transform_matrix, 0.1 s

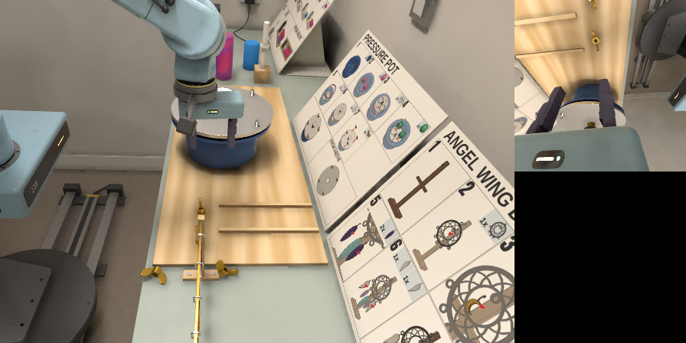R 536 -151 164, 0 0 -100, -99 -12 0, 55. Base. Camera 565 -737 549, 11 79 -60, 99 -8 8
matrix: 0.123 -0.992 0.002 0.536 -0.992 -0.123 0.003 -0.151 -0.003 -0.002 -1.000 0.164; gripper: 0.055
base: 0.000 0.000 0.000

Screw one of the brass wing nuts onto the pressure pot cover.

matrix: 0.147 -0.989 0.001 0.537 -0.989 -0.147 0.003 -0.165 -0.003 -0.001 -1.000 0.132
